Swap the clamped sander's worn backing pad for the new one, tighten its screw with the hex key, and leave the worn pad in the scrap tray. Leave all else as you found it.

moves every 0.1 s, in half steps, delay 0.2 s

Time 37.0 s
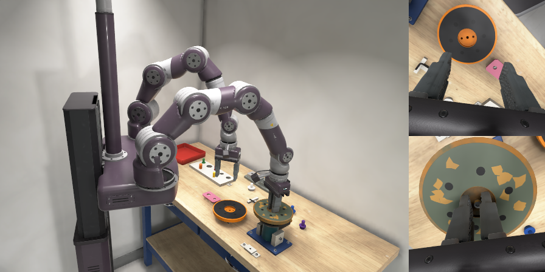C520 R575663491500600500486500599015e533552474 L531649525500600500407500536066e496531531

R497498501501620498500
R498498499501620498500
R498498499500622500500
R497498501500620500500
R497498501498620499500
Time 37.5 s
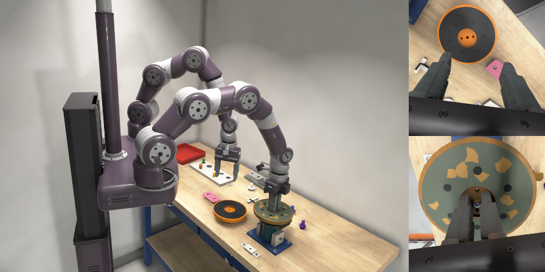C520 R575663491500600500583500555014e533552474 L531649525500600500407500536066e496531531

R498498499499620497500
R498498499499620497500
R498498499501620498500
R497498501500612500500
R498498499500570500500
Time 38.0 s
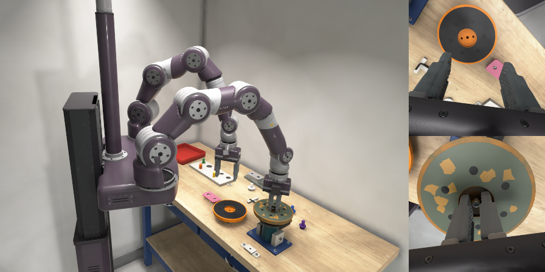C520 R575663491500600499586500449015e533552474 L531649525500600500407500536066e496531531

R498498499500518500486
R496498500500454500500
R499498497500406500500
R498498499500384500500
R498498499500378500500
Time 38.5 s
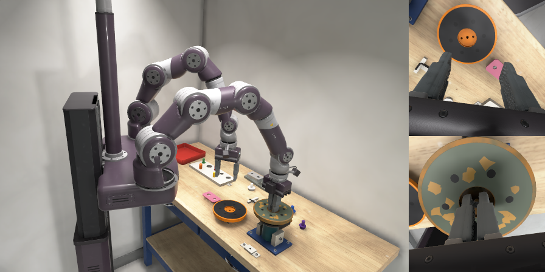C520 R575663491500600500576500435009e533552474 L531649525500600500407500536066e496531531

R498498499500378500500
R498498499500380500500
R498498499500380500500
R498498499499380502500
R496498498499380502500
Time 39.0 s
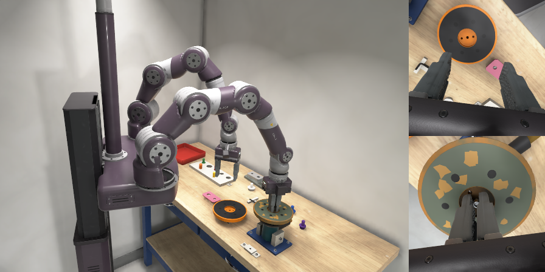C520 R575663491500600500592500539009e533552474 L531649525500600500407500536066e496531531

R496498498501378503500
R496498498499380502500
R496498498500380500500
R497498497500380500500
R497498497499380502500
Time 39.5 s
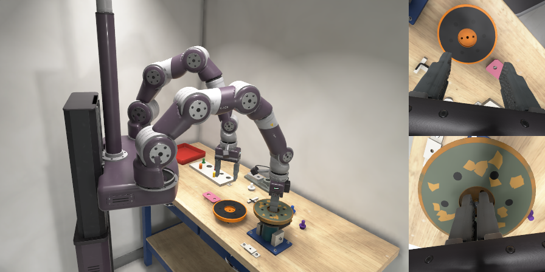C520 R575663491500600500505500600009e533552474 L531649525500600500407500536066e496531531

R497498497499380502500
R498498499500380500500
R498498499500378500500
R498498499500380500500
R499498497500380500500
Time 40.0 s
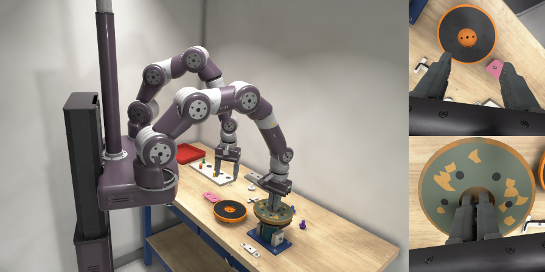C520 R575663491500600500412500547009e533552474 L531649525500600500407500536066e496531531

R499498497500380500500
R499498497500380500500
R499498497500378500500
R499498497500378500500
R498498499500380500500
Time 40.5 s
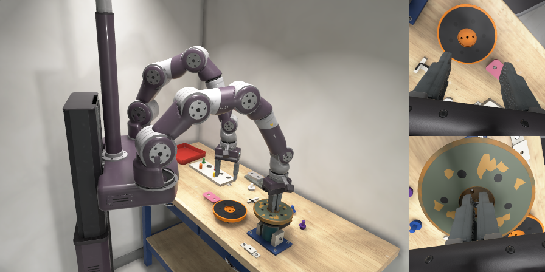C520 R575663491500600500419500441009e533552474 L531649525500600500407500536066e496531531

R498498499500380500500
R498496499500388500500
R498494499500430500500
R498492499500474500500
R498492499
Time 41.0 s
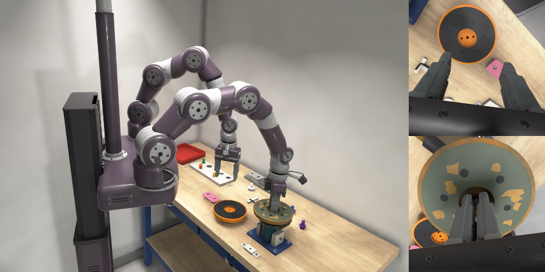C520 R575663491500600499511499401009e533552474 L531649525500600500407500536066e496531531

hold
R498498499
hold
R498496499
R498482499
R498470499 L502500494500500500507
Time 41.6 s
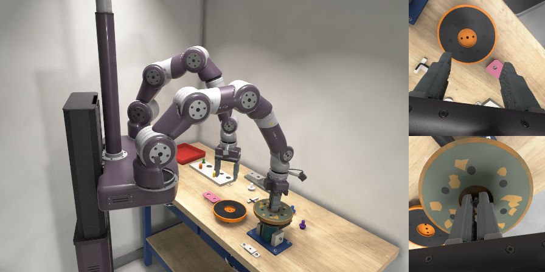C520 R575662491500600499516500401009e533551474 L531649525500600500407500536066e496531531

R500466494500502500500 L528500468
R509468482500506500500 L558502437500500500512
R528480453500512500500 L573504422
R545490427500520500500 L576506419498500499508
R551498413500524500500 L576504419
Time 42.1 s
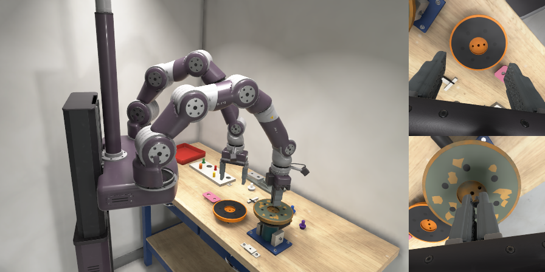C520 R578654486500600500511500401009e532547470 L541650515499600501407499536080e501536524

R554498410498524499500 L576504421499500497506
R555498408498524499500 L574504420
R552498415499524497500 L569504427
R531498446499516497500 L542502455
hold
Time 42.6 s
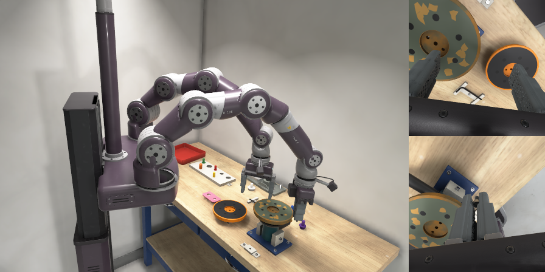C520 R593654462499600500489500401009e539552456 L561652494499600501407499536094e510552513

R497496501 L499496502
hold
L497500503498500499487
L500518506
L498534514500502500487
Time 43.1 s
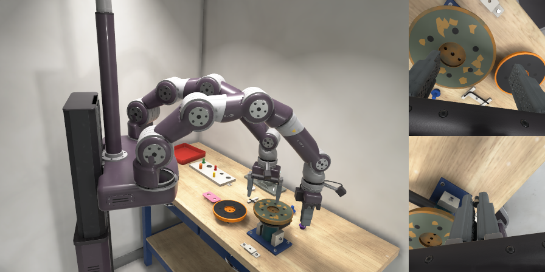C520 R594654460500600500487500401009e540553455 L563652492500600500407500536080e511553513

L496540520
L496538520
L497530514
L497522507
L497516503498500499500
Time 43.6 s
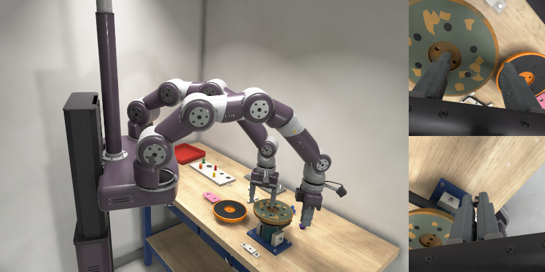C520 R594654460500600500487500401009e540553455 L563662496500600500407500537067e513559514

R497498501 L497512501
L497506501
hold
hold
L497498501501500498495
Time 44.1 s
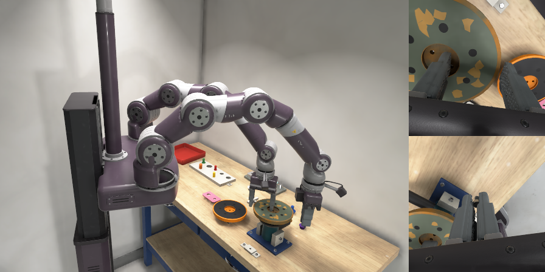C520 R594654460500600500487500401009e540553455 L563665496500600499407500537067e514561514

hold
L497498501500500500500
hold
L497498503500500500494
hold
L497498501500500500497
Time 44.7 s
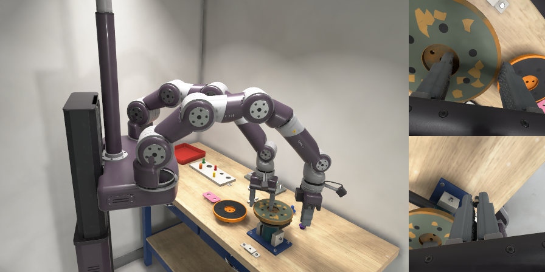C520 R594654460500600500487500401009e540553455 L563665496500600499407500537057e514560514

hold
L499498502500500500490
L499498502500500500490
L499494502500500500490
L499484502
